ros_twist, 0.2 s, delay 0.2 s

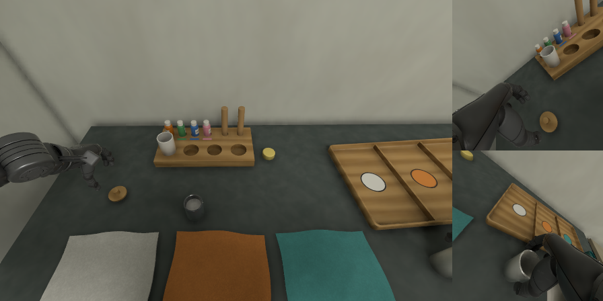R 249 -545 74, 0 0 -100, 100 -9 0, 69, tips 15 5 124, 24 91 126, 6 88 126, -10 40 66, -21 39 60. L 412 374 118, 0 0 -100, -100 -6 0, 68, tips 15 -6 124, 24 -88 125, 6 -88 125, -10 -40 66, -21 -39 59. Base. Head 3 46. Camera 85 4 595, 67 4 -74, 5 -100 0

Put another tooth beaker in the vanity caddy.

right_twist: {linear: {x: 0.000, y: 0.000, z: 0.000}, angular: {x: 0.00, y: 0.00, z: 0.00}}
right_gripper: {position: 0.056}
right_thumb: {thumb_x: 0.000, thumb_y: 0.015, thumb_z: 0.000}
right_index: {index_x: 0.000, index_y: -0.013, index_z: 0.000}
right_middle: {middle_x: 0.000, middle_y: -0.017, middle_z: 0.000}
right_ring: {ring_x: 0.000, ring_y: 0.000, ring_z: 0.000}
right_little: {little_x: 0.000, little_y: 0.000, little_z: 0.000}
left_twist: {linear: {x: 0.000, y: 0.000, z: 0.000}, angular: {x: 0.00, y: 0.00, z: 0.00}}
left_gripper: {position: 0.067}
left_thumb: {thumb_x: 0.000, thumb_y: 0.000, thumb_z: 0.000}
left_index: {index_x: 0.000, index_y: 0.000, index_z: 0.000}
left_middle: {middle_x: 0.000, middle_y: 0.000, middle_z: 0.000}
left_ring: {ring_x: 0.000, ring_y: 0.000, ring_z: 0.000}
left_little: {little_x: 0.000, little_y: 0.000, little_z: 0.000}
cmd_vel: {linear: {x: 0.000, y: 0.000}, angular: {z: 0.00}}
head: {pan: 0.00, tilt: 0.00}
